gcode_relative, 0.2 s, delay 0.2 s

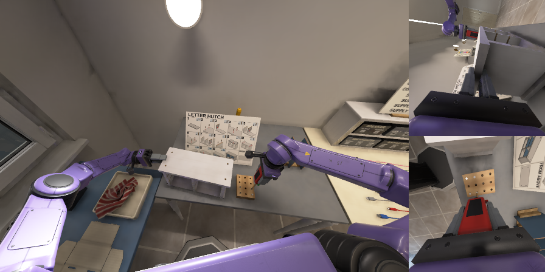R 348 -307 190, 2 2 -100, 95 -30 1, 46. L 531 119 164, -24 -97 0, 0 0 -100, 16. Base. Head -10 48. Camera 127 -14 755, 66 -12 -74, -17 -98 0

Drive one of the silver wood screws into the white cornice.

T1 G91 G1 X0.0 Y0.0 Z0.0 A0.0 B0.0 C0.0 S36.0
T2 G91 G1 X0.0 Y0.0 Z0.0 A0.0 B0.0 C0.0 S0.0
